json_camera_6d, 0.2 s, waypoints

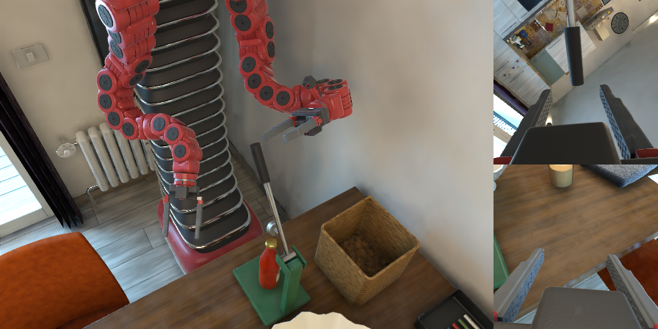R -187 198 1133, -6 99 -10, -100 -5 6, 80. L 70 -65 908, -72 43 -54, 63 9 -77, 60. Camera 1927, -1 -66 -75
{"right": {"position": [-0.187, 0.198, 1.133], "rotation": [-0.058, -0.105, -0.993, -0.997, -0.049, 0.063], "gripper": 0.080}, "left": {"position": [0.070, -0.065, 0.908], "rotation": [0.280, 0.900, 0.335, 0.630, 0.091, -0.771], "gripper": 0.060}}

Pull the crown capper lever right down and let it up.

{"right": {"position": [-0.193, 0.198, 1.133], "rotation": [-0.057, -0.111, -0.992, -0.997, -0.049, 0.063], "gripper": 0.080}, "left": {"position": [0.071, -0.064, 0.908], "rotation": [0.281, 0.898, 0.337, 0.630, 0.092, -0.771], "gripper": 0.060}}
